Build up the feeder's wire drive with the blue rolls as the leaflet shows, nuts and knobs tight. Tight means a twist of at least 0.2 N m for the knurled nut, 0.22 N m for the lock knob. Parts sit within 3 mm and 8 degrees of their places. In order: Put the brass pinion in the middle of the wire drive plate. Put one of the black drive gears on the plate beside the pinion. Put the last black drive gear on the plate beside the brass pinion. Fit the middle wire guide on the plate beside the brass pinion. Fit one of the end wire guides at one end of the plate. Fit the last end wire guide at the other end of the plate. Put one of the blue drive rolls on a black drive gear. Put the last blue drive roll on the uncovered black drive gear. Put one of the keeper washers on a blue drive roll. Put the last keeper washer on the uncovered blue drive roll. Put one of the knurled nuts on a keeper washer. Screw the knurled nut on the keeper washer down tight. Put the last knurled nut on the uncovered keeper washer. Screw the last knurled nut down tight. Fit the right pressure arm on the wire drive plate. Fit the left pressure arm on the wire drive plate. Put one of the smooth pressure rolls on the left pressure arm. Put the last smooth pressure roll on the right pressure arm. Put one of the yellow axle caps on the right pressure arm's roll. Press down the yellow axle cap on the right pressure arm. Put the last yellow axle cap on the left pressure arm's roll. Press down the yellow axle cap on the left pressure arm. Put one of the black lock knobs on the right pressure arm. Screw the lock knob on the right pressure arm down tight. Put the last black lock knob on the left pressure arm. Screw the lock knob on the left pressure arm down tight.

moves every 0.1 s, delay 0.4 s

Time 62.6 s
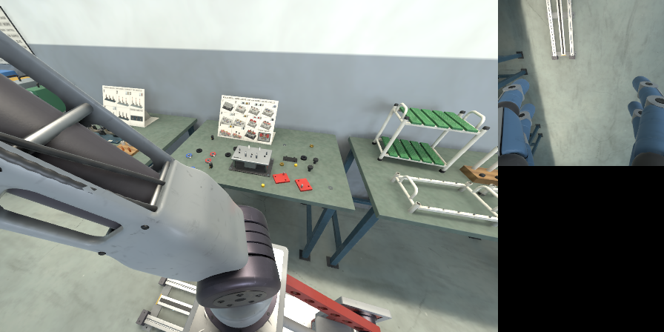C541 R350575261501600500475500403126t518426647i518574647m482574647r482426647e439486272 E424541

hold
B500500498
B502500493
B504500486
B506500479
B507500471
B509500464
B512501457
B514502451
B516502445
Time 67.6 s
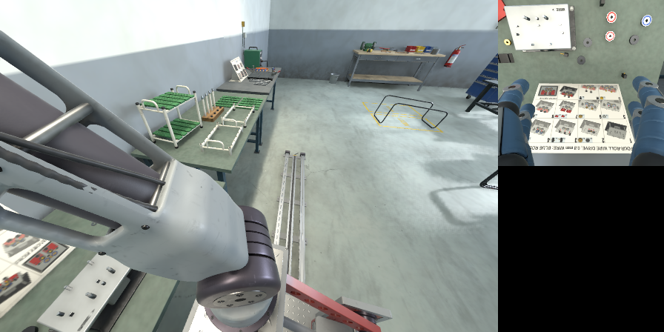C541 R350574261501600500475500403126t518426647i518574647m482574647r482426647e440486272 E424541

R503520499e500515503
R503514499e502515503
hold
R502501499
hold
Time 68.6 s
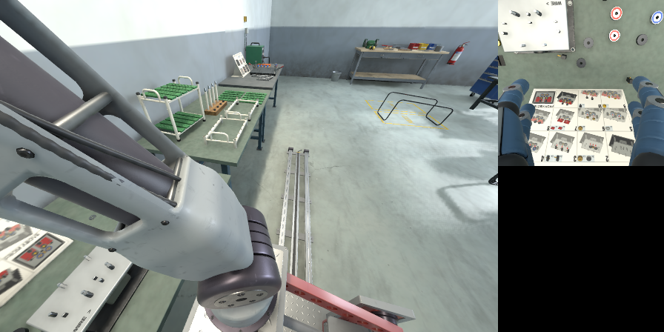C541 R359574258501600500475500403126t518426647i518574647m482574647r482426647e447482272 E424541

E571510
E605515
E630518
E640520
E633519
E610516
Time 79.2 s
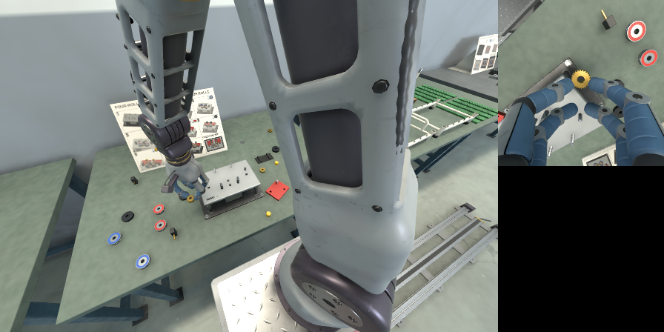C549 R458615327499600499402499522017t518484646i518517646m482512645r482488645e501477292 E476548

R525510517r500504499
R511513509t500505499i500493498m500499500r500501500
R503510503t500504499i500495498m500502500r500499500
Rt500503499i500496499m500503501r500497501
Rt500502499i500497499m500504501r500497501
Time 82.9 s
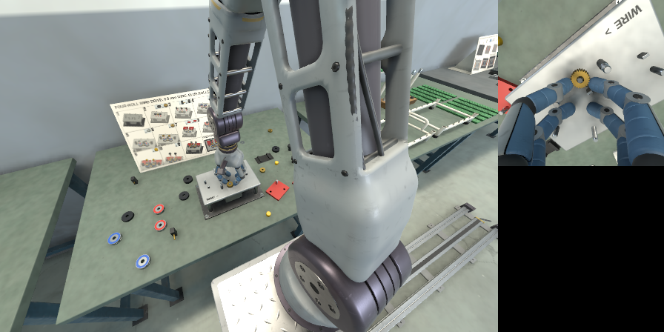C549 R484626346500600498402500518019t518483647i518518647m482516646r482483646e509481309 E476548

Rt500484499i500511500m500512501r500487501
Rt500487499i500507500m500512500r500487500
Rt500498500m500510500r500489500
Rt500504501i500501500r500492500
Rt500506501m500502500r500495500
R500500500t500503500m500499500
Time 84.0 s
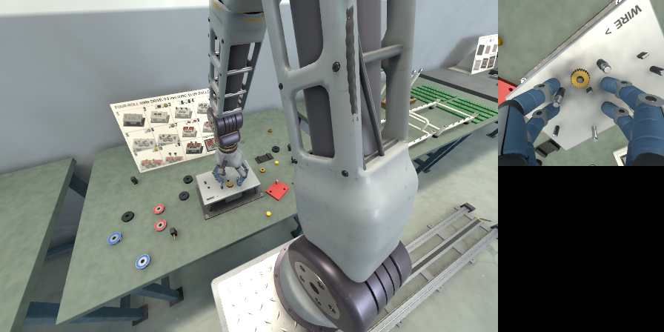C549 R484626346500600498402500518050t518466647i518533647m482535647r482462646e509481309 E476548

R489473496500501500500
R476480493500504500500
R459489488500511500500
R446496484500520500500
R438501481500526500500
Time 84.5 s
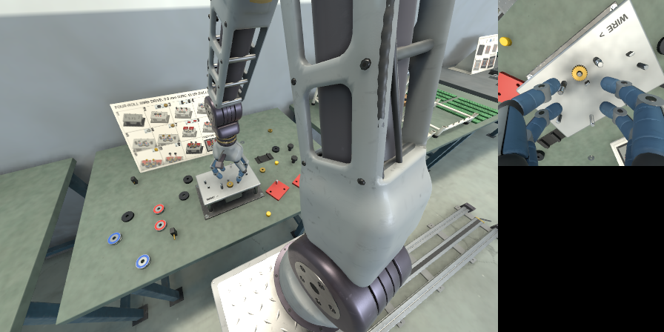C549 R483618346499600498402500518050t518467647i518533647m482533647r482466646e512478303 E476548

R435505480500529500500
R435508479500530500500
R435510480500530500500
R435512480500530501500
R435514480500530501500
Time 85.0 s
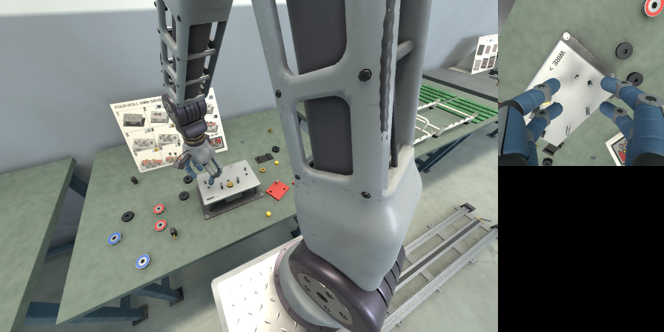C549 R460614339500600499411501546050t518467647i518533647m482533647r482466646e505478298 E476548

R436515480500530501500
R437517481500529501500
R438519481500529501500
R438521482500528501500
R445522483500523501500
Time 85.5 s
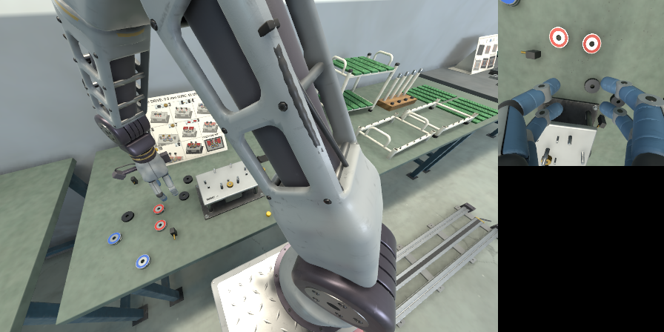C549 R431619330501600500441501581050t518467647i518533647m482533647r482466646e485487297 E476548

R455523486500515501500
R470522490500508501500
R483520495
R494513499
R499507500
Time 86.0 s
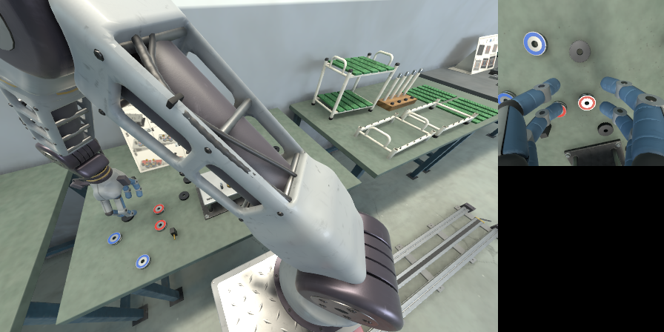C549 R398629320501600500488500599050t518467647i518533647m482533647r482466646e464502295 E476548

hold
hold
hold
R500502502
R501505503
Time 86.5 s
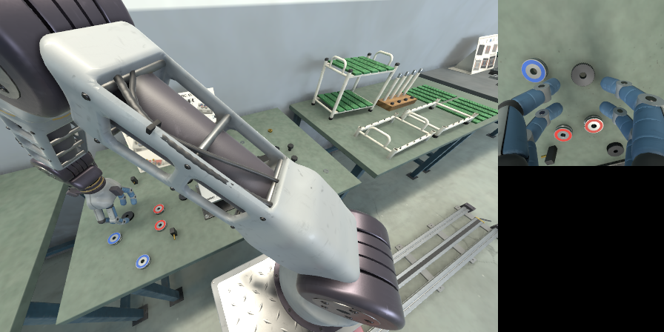C549 R392637318500600500492500600050t518467647i518533647m482533647r482466646e457510295 E476548

R501510504
R501513503
R500516502
R500516500
R500514500
R500512500
R500509500
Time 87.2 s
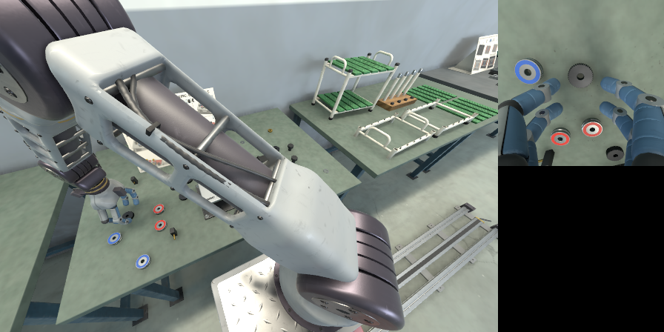C549 R392640319500600500492500600050t518467647i518533647m482533647r482466646e456511296 E476548

R500506500
R500504500
hold
hold
Rt500504500i500496500m500496500r500503500
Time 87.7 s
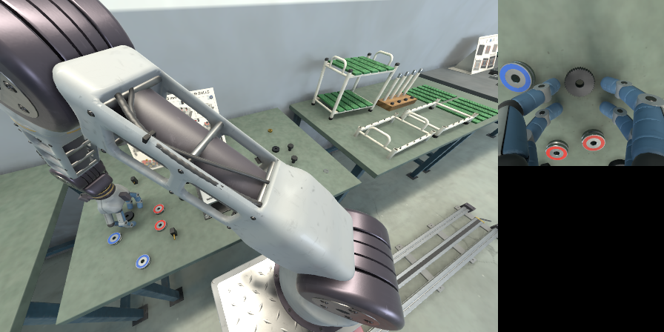C549 R392646320500600500492500600050t518467647i518533647m482533647r482466646e453515297 E476548

R500500500t500505500i500495500m500495500r500507500
Rt500505500i500495500m500495500r500510500
Rt500505500i500494500m500495500r500505500
Rt500505500i500495500m500495500r500504500
Rt500505499i500493499m500493499r500505499
Rt500512496i500483494m500483495r500517495
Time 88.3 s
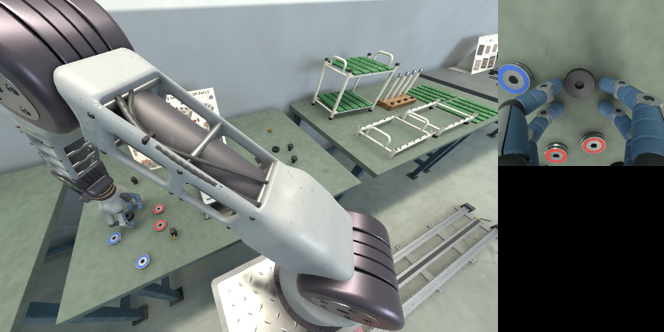C549 R392647320500600500492500600045t518470647i518530647m482531647r482468646e453516297 E476548

Rt500519493i500473489m500475490r500525490
R500499500t500516494i500477491m500483493r500518493
R500496500t500515496i500480494m500495499r500506499
R501490500t500511497i500485496m500505503r500495503
R504485501t500508499i500489498m500508504r500492504
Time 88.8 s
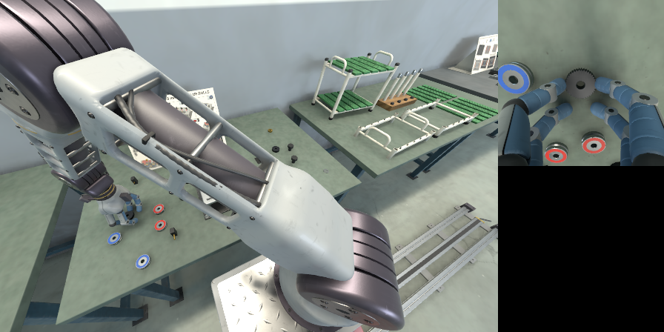C549 R392647320500600500492500600034t518475646i518525646m482516644r482484644e453516297 E476548

R513480504t500506498i500491498m500509503r500491503
R526477507t500505499i500493499m500508503r500492503
R541473510500499500500t500504499i500494499m500506502r500494502
R551472512t500503499m500505501r500495501
R558472515500499500500i500495499m500504501r500496501
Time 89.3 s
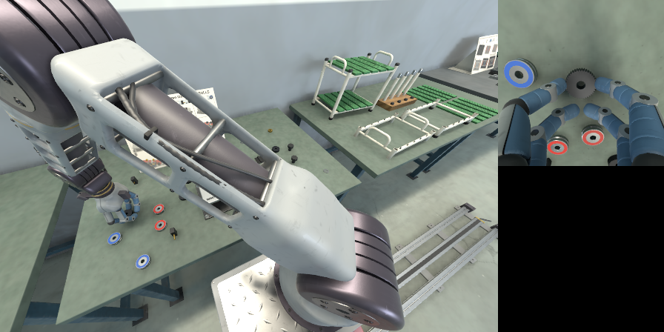C549 R393644320500600500492500600034t518475647i518525647m482511643r482490642e455513296 E476548

R561474515500498500500i500496499r500497501
R562476515500498499500
R563478515500498499500i500495499r500501500
R563479516500498499500t500504499i500494498m500499499
R564479516i500493498
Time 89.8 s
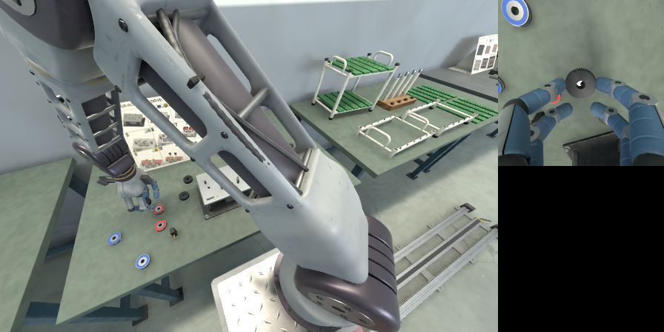C549 R416630326499600500490500600035t518474647i518526647m482521646r482480646e470498298 E476548

R563481516500498499500
R564482516
R564484517500498499500t500505499m500499500r500501499
R565485517
R564488516501498499500i500493498
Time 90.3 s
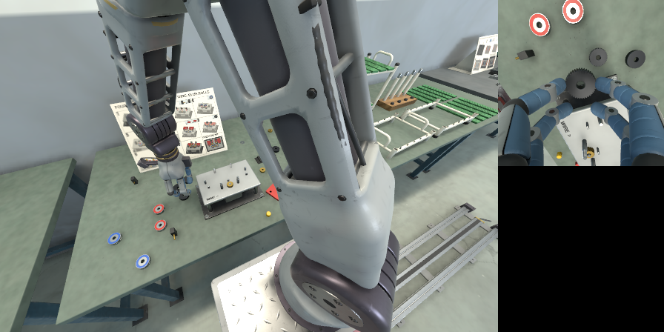C549 R444620332499600500487500599035t518474647i518526647m482521645r482480646e492483298 E476548

R562492515
R553498514
R541504512t500504499i500494499m500501501r500499501
R524510507
R511512503i500495499
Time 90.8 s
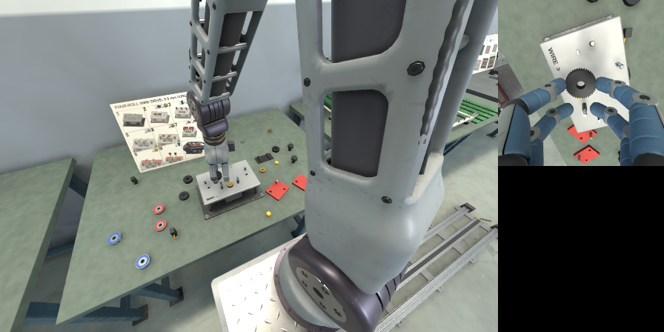C549 R476612340499600500485500599035t518475647i518526647m482520645r482481645e513475295 E476548

R503509501t500503499i500495499m500501500r500499500
Ri500496499m500502500r500498500
hold
Ri500495499m500501500r500499500
Rt500506499i500492498m500497499r500503499
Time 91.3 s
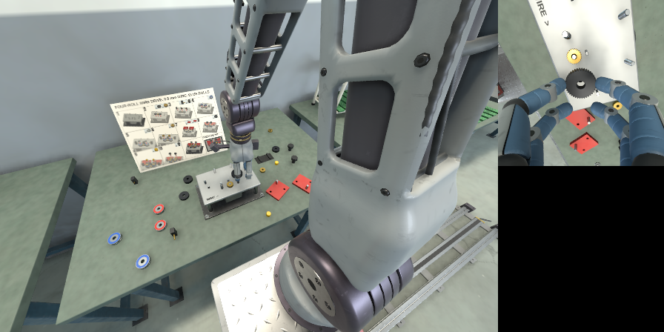C549 R494615344499600500484500599035t518474647i518526647m482521646r482480646e520474297 E476548

R500500500t500507498i500489497m500494498r500506498
R500501500
R500502500i500491498m500498500r500502500
R500503500t500505499i500493498m500501501r500499501
R501504499500502500500t500504499i500494498m500503501r500497501
R501506498500507500500t500503499i500495499m500503501r500496501
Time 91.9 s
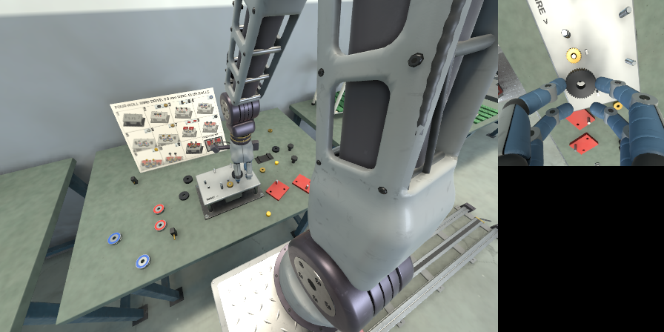C549 R494616344500600500484499599034t518475647i518525647m482518645r482482645e519474297 E476548

R500508498500511500500m500503501
R499509498500512500500i500496500m500503501r500497501
R500510498500512500500i500494499m500501500r500499500
R500510498500513500500t500504499i500492498m500499499r500501499
R500511499500510500500
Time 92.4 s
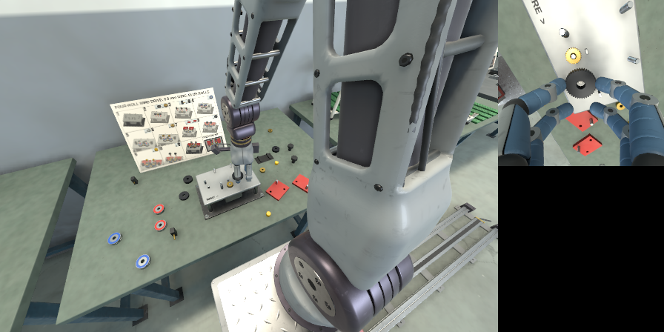C549 R495618344500600500490499599035t518474647i518526647m482520646r482481645e519475299 E476548

R500511499t500505499m500498499r500502500
R500510499t500506499i500491498m500497500r500503500
R500509500t500507498i500490497m500497499r500504499
R500507500i500491498m500498500r500502500
R500505500t500505499i500493498m500501500r500499500
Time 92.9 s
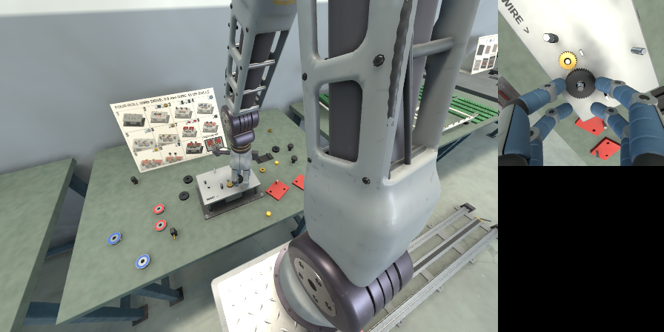C549 R494622343500600501508499600035t518474647i518525647m482520645r482480645e516477303 E476548

R500502500t500504499i500494498m500503501r500497501
Rt500503500i500495499m500504501r500496501
R500501500500501500500t500502500i500495499
Ri500496499
Rm500502500r500498500
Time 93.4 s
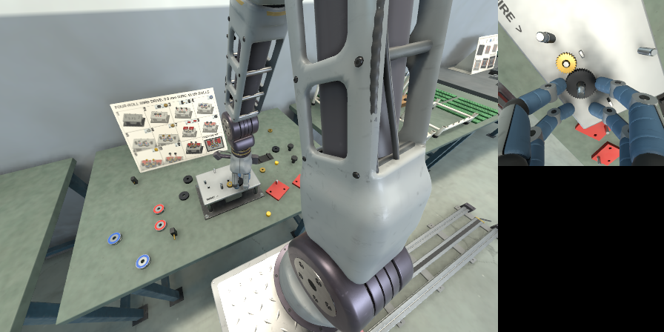C549 R494626343500600501509499600034t518475647i518526647m482518645r482483645e514479306 E476548

R500502500i500497499m500501500r500499500
Rt500501500i500499500
R500501500t500499500i500500501m500499500r500501500
R500501500500500500500i500501500m500500499r500500499
Rt500499500m500501500r500499500
Rt500498500i500502500m500502500r500498500
Rt500496500i500504500m500504501r500496501
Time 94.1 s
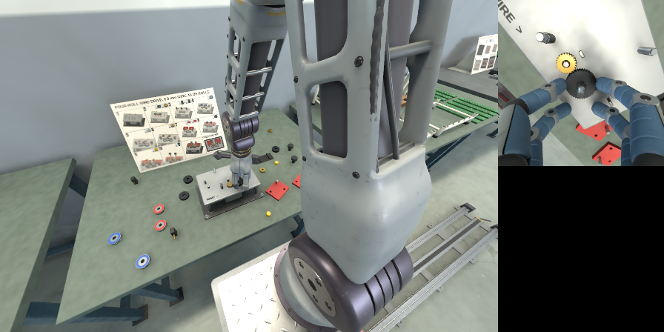C549 R494626343500600500510500600035t518475647i518526647m482522646r482479646e514479307 E476548

Rt500492500i500508500m500508501r500491501
Rt500491500i500509500m500509501r500490501
Rt500492500i500508500r500490501
Rt500498500i500503500m500504500r500492501
Rt500502500i500499500m500503500r500492501
Rt500503500i500497500m500503500r500496500
R500500500r500501500
